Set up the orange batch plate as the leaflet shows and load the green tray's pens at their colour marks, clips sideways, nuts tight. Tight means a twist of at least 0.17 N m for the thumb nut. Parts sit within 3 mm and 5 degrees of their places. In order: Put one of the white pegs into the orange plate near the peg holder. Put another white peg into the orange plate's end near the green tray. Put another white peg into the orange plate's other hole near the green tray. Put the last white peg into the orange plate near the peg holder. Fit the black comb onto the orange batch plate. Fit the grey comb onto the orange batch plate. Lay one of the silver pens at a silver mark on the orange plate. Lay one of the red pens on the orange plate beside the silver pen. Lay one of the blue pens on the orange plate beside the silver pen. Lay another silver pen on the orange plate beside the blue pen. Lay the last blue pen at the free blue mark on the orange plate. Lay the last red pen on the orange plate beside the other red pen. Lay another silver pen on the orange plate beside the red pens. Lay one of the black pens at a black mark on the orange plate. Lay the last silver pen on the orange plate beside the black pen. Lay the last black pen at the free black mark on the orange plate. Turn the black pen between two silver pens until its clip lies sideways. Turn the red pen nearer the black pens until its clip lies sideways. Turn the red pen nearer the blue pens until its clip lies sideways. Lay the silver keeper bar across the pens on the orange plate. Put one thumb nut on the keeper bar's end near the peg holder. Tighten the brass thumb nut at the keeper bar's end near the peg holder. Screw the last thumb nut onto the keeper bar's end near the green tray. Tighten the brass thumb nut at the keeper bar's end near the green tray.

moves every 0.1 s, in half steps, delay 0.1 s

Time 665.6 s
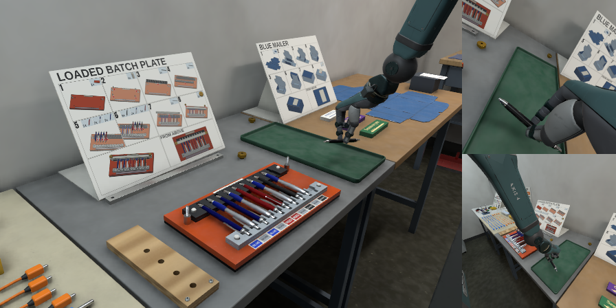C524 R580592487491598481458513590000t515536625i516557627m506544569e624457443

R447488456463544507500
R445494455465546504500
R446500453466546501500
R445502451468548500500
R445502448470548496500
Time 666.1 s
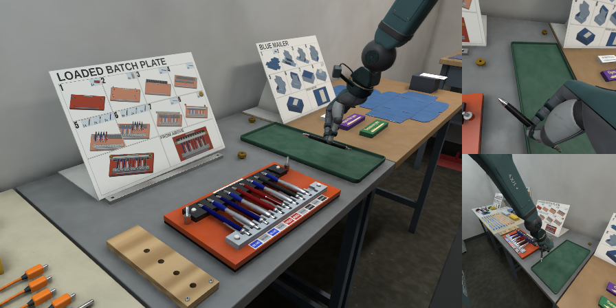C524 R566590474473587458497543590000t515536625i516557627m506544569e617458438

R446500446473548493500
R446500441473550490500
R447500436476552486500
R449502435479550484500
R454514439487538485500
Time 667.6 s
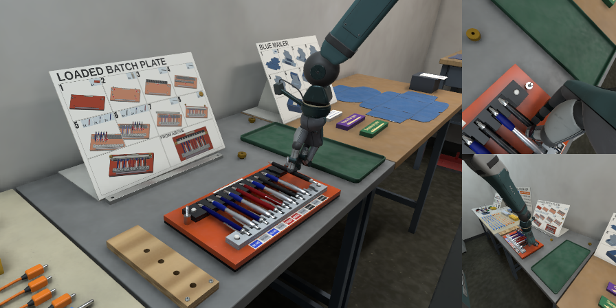C524 R542599447459580456556560558000t515536625i516557627m506544569e598469429

R500520500499502498500t501505499i501495499
R500512500t500502500i500498500
Rt500499500i500501500
Rt500497500i500504500
Rt500496499i499509500
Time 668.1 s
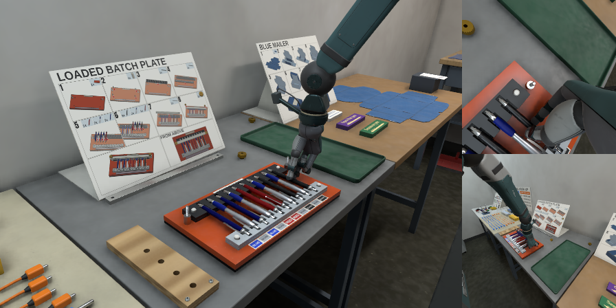C524 R542603447460580456557560557001t515534625i516556627m506544569e596471430

Rt500493499i498515499m500500503
Ri498517498m500500504
Rt500499500i499515497m500500502
R500502500499500498500t500502500i499512498m500500502
Rm500500502
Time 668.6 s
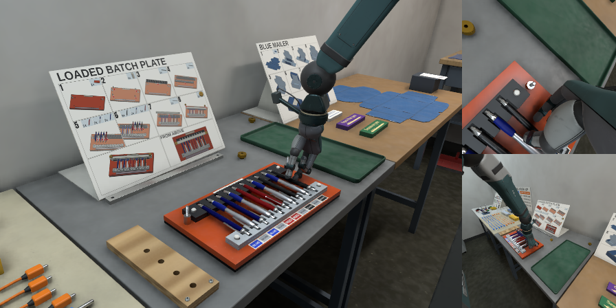C524 R542603447460580456557559557011t515528624i516565623m506544572e596471430

Ri499507501
Ri499505502
Ri498505503m500500501
Ri498504503
Ri499504503
Ri499504503
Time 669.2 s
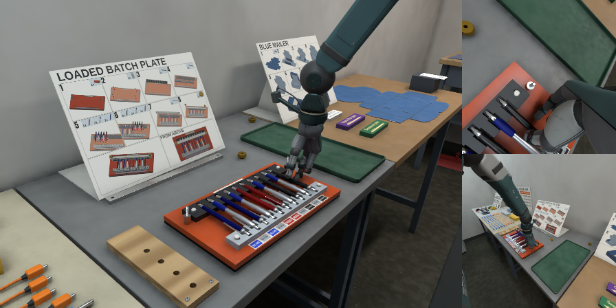C524 R542602447460580456557559557010t515530624i515565624m506543574e597471430

hold
Ri499504502
hold
hold
hold
R504484500
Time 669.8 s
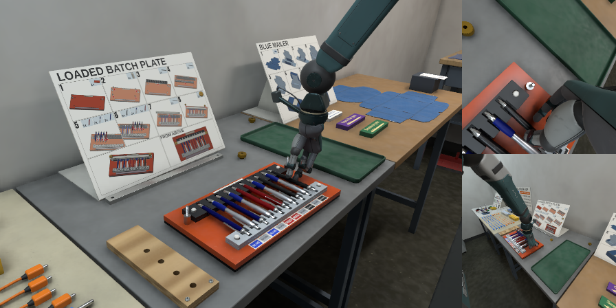C524 R542602447460580456557559556009t515530624i515563626m506544574e597471430

R511462499501498502500
R514452476504484507500i500500499
R518458446504468511500i501497499
R521472424508456514500i501496499
R525484414509450516500
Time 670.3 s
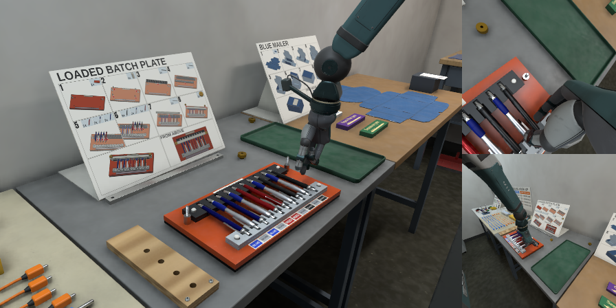C524 R546592437464579451539561569009t515530624i515565626m506544575e604461423

R531490413509448516500
R534490414509448516500
R533490424509452516500
R530492435510458513500
R525494447506466510500
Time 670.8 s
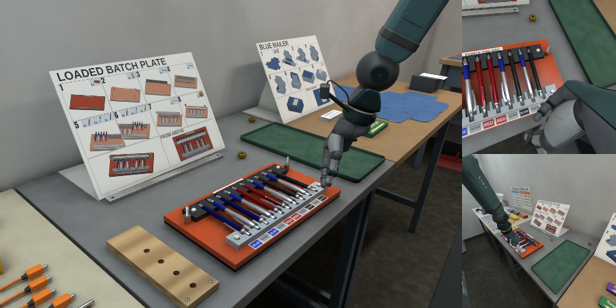C524 R556590416477580444495557582009t515530624i516563625m506544574e611453413

R518496460505476509500
R510498478503488505500
R504498491
hold
hold
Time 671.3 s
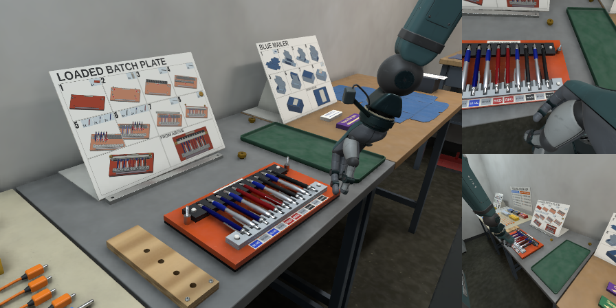C524 R559589411480580444484554583009t515530624i516563625m506544574e613452411

hold
hold
R489504513497512495500
R477508529492526491500
R469512543490536487500
R464514555489544485500
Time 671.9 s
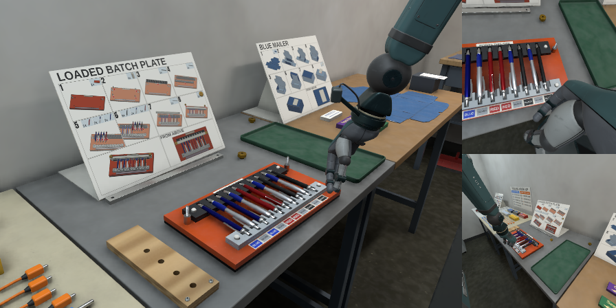C524 R554591416475579444501558581009t515530624i516563625m506544574e609454413

R464514562491548484500
R465516564491548484500
R470514561492544486500
R475512553495538487500
R481508543496532489500
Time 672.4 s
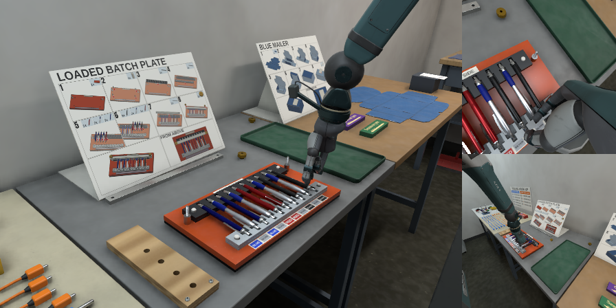C524 R545594432464579451541561568009t515530624i516563625m506544574e602462421

R486506531498524492500
R494504517498512497500
hold
hold
hold
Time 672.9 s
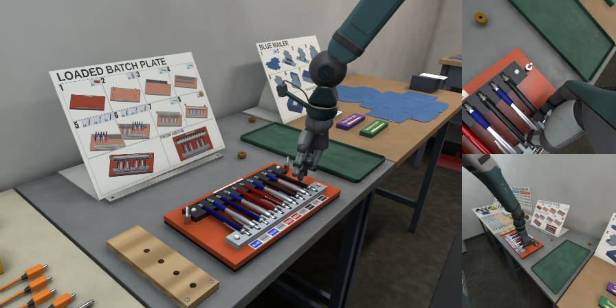C524 R543595437462580454551560562009t515530624i516563625m506544574e600464423

R498508501
R498514501
R500514500
R502510499
R502508499
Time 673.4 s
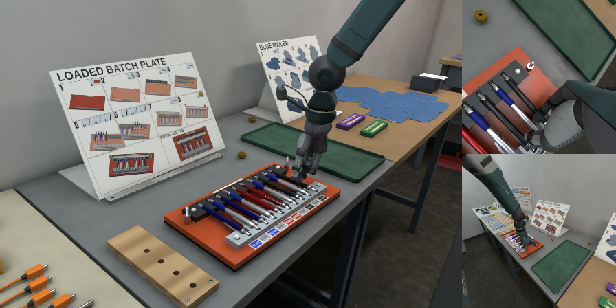C524 R543598437462580453551560562009t515530624i516563625m506544574e599466424

R500508500
R500508500i499501500
hold
R502506499500502500500i499504501
R502504499i499505501
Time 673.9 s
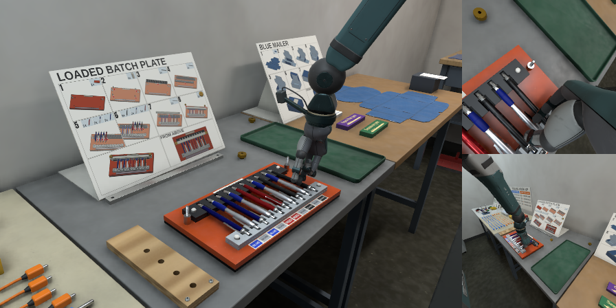C524 R543599437461580454551560561007t515530624i516559624m506544574e598467424

R499496498500500500500i499506502
R498488497i499507502
R497478495500498500500i499506501
R494472494i500502500
R495480496500498500500i500499499
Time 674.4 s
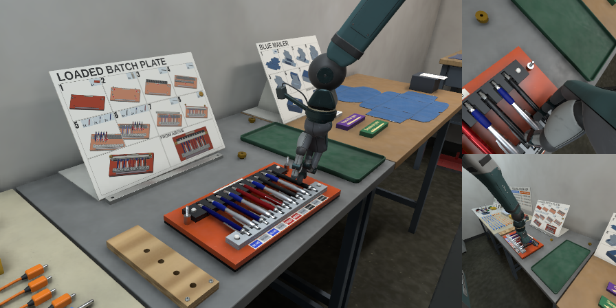C524 R542595436462580454551560562010t515530624i515566626m506544575e600464423

Ri500498499
hold
Ri500499500
R500500504
R501506530500506500500
R499512551500512500500
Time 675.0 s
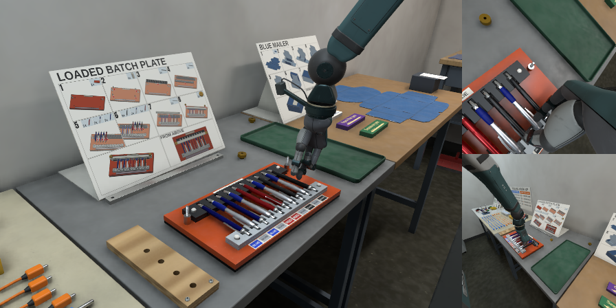C524 R542594437462580453550560562009t515530624i515563625m506544574e600465424

R498514540
R499514514500504500500
R499512498
R498512497500500500500
R496508498500498500500
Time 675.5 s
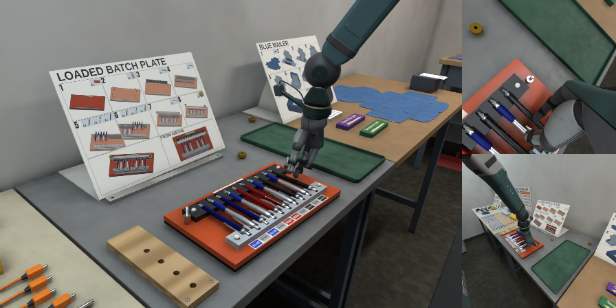C524 R542598443459580456554560559008t515530624i515563625m506544574e598468427

R496502498
R497500495i500502501
R497500495
R496500498500498500500
R496500498i499502500
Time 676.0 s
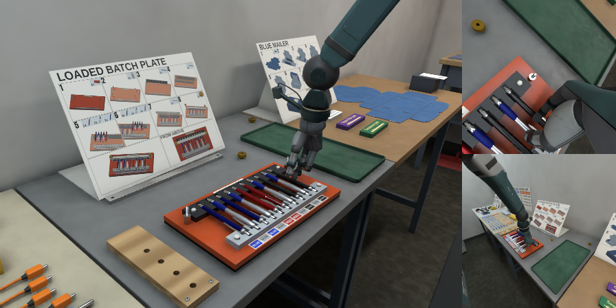C524 R541598442460580455553560560008t515530624i516563626m506544574e598468427

R497496495
R496490493
R488490486500502500500
R479494480i500499500
R484504484500502500500
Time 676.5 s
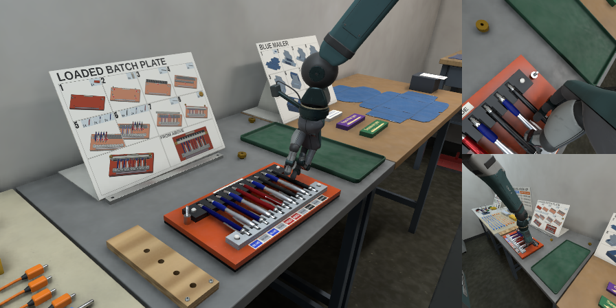C524 R539597440460580455553560559009t515530624i515564625m506544575e597468425

R494510494
R497508499
R496502498
R497500495500498500500i500501500
R497500495
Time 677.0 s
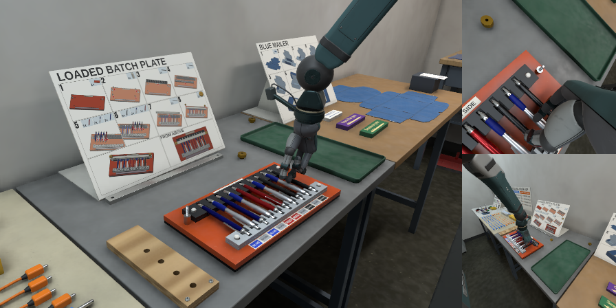C524 R537598438460580455554560559008t515530624i515562625m506544574e596469424

R498494497
R495490496
R482494480
R470500467
R476508474
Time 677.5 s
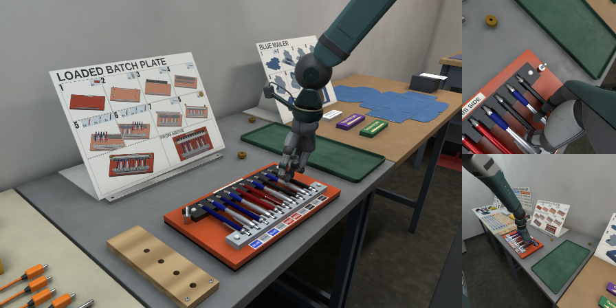C524 R534597435460580455553560560008t515530624i515563625m506544574e595469421

R492512493
R502506503
hold
R502500503
R502500503500502500500
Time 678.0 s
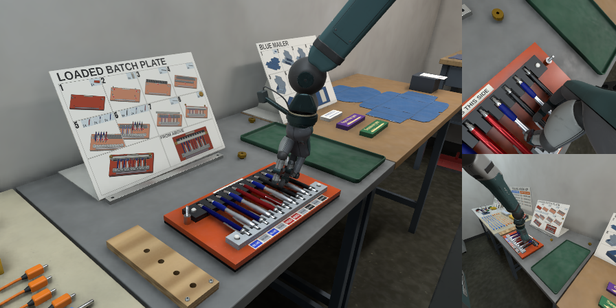C524 R532598433460580455553560560008t515530624i515562625m506544574e594470421

R504494502
R501490497i500502500
R490486478i500501500
R480488456500498500500
R476496445
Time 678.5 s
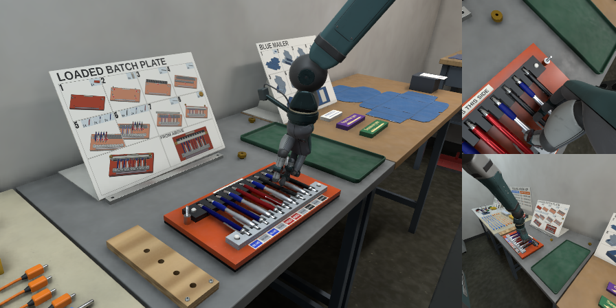C524 R531596431459580455554560559009t515530624i516563625m506544574e594469419

R477506447500498500500
R483512466
R489512485500498500500
R493506492
R493502492500498500500
